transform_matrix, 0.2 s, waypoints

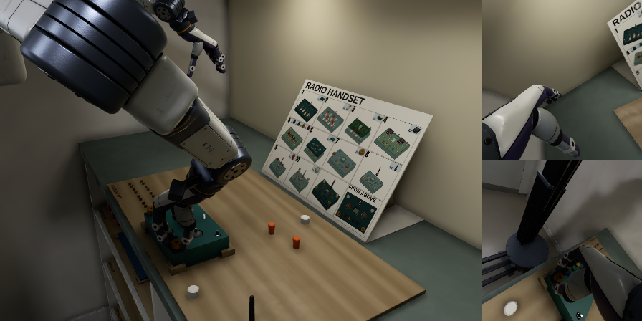R 291 -336 67, 0 0 -100, -41 91 0, 20, tips 14 29 124, 24 64 125, 6 64 125, -10 41 57, -22 41 52. L 664 167 268, 0 0 -100, -100 1 0, 96, tips 15 12 123, 21 -106 124, 4 -106 125, -13 -106 122, -28 -104 102. Base. Camera 21 -934 509, 53 75 -39, 82 -58 0
right matrix: -0.914 -0.407 0.004 0.291 -0.407 0.914 0.000 -0.336 -0.003 -0.001 -1.000 0.067; gripper: 0.020; thumb: 0.014 0.029 0.124; index: 0.024 0.064 0.125; middle: 0.006 0.064 0.125; ring: -0.010 0.041 0.057; little: -0.022 0.041 0.052
left matrix: -0.009 -1.000 0.003 0.664 -1.000 0.009 0.003 0.167 -0.003 -0.003 -1.000 0.268; gripper: 0.096; thumb: 0.015 0.012 0.123; index: 0.021 -0.106 0.124; middle: 0.004 -0.106 0.125; ring: -0.013 -0.106 0.122; little: -0.028 -0.104 0.102
base: 0.000 0.000 0.000

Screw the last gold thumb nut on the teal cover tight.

right matrix: -0.656 -0.755 0.002 0.290 -0.755 0.656 -0.001 -0.335 -0.001 -0.002 -1.000 0.067; gripper: 0.021; middle: 0.006 0.065 0.125; ring: -0.010 0.041 0.059; little: -0.021 0.040 0.056
left matrix: 0.000 -1.000 0.000 0.665 -1.000 0.000 0.000 0.167 0.000 0.000 -1.000 0.268; ring: -0.013 -0.107 0.122
